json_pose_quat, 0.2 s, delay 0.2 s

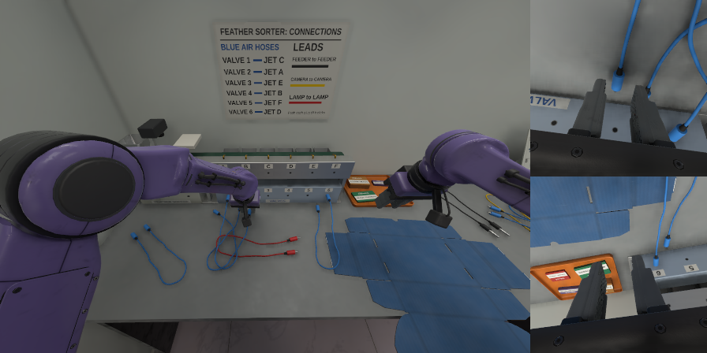R 471 -332 200, 37 1 -93, -1 100 0, 30. L 586 64 45, 38 -1 -93, 4 100 0, 30. Base. Head 0 38. Camera 136 0 552, 79 0 -62, 0 -100 0
{"right": {"position": [0.471, -0.332, 0.200], "rotation": [0.189, -0.006, 0.982, 0.002], "gripper": 0.030}, "left": {"position": [0.586, 0.064, 0.045], "rotation": [0.191, 0.020, 0.981, -0.002], "gripper": 0.030}, "base": [0.000, 0.000, 0.000], "head": [0.000, 0.665]}

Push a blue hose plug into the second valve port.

{"right": {"position": [0.471, -0.332, 0.201]}, "left": {"position": [0.586, 0.062, 0.037], "rotation": [0.192, 0.021, 0.981, -0.003]}, "head": [-0.001, 0.664]}
